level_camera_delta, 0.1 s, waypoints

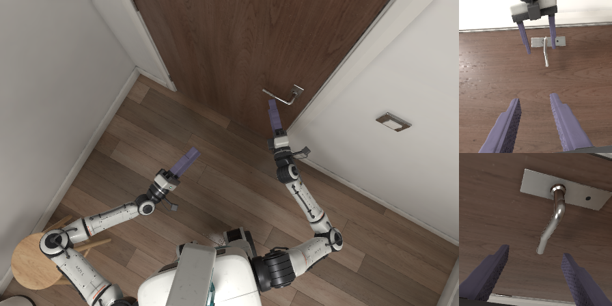R 157 1216 349, -18 14 98, 10 99 -12, 80. L -129 1198 176, 68 -2 73, 8 100 -5, 45. Camera 1516, 0 99 14, 100 0 0

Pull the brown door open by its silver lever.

R521508510492517515500 L495511505504491507500
